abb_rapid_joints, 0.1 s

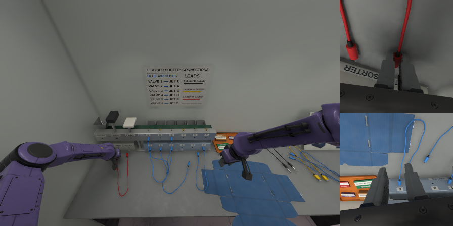R joints 158 12 -3 129 -16 -23 7, 426 -275 243, 17 3 -99, -18 98 0, 30. L joints 95 38 28 75 -91 -27 79, 589 390 17, 35 13 -93, -33 94 0, 12. Torso joints 838. Base. Head 0 38. Camera 136 0 787, 79 0 -62, 0 -100 0
T_ROB_R: MoveAbsJ [158.0,12.3,-2.6,129.1,-15.8,-22.9,7.1], vmax, fine, tool0;
T_ROB_R: g_MoveTo 30.1;
T_ROB_L: MoveAbsJ [95.5,37.6,28.0,75.2,-90.6,-27.1,78.6], vmax, fine, tool0;
T_ROB_L: g_MoveTo 12.4;
Set_torso [838.5];
Set_base [0.0,0.0,0.0];
Set_head [0.0,38.1];

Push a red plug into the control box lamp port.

T_ROB_R: MoveAbsJ [158.4,12.3,-2.6,129.2,-15.7,-23.3,7.2], vmax, fine, tool0;
T_ROB_L: MoveAbsJ [96.3,38.5,28.3,76.3,-91.0,-27.7,78.2], vmax, fine, tool0;
T_ROB_L: g_MoveTo 0.0;
Set_torso [836.5];
Set_base [0.1,0.0,0.0];
